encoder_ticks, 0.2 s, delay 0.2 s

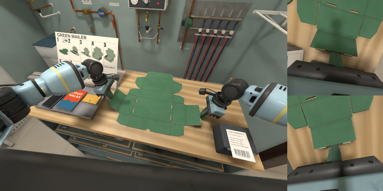R joints 83 52 -86 95 84 -69 -40, 482 -262 887, 4 22 -97, 99 -13 1, 0. L joints 81 39 -76 77 85 -78 -63, 541 231 894, -3 -23 -97, -99 12 0, 0. Torso joints 491. Base. Head 6 49. Camera 125 7 1412, 66 7 -75, 10 -100 0
2992,2642,1074,3134,3008,1265,1587,0,2970,2490,1179,2919,3017,1158,1337,0,491,0,0,2048,2112,2601

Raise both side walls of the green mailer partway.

3016,2604,1071,3153,3002,1244,1644,0,2985,2466,1177,2952,3003,1142,1391,0,490,0,0,2048,2113,2601
